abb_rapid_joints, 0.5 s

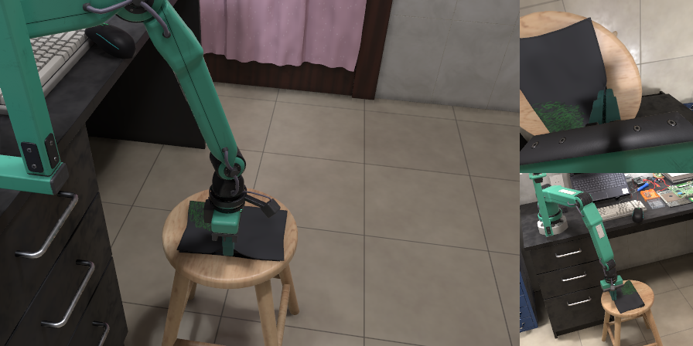R joints 62 79 84 17 25, 223 -411 472, 0 0 -100, -100 -7 0, 2. Camera -514 -565 1260, 78 10 -62, 15 -99 3
MoveAbsJ [61.5,78.6,84.3,17.1,24.7], vmax, fine, tool0;
g_MoveTo 2.2;

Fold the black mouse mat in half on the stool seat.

MoveAbsJ [61.6,77.6,85.1,17.2,24.7], vmax, fine, tool0;
g_MoveTo 27.2;
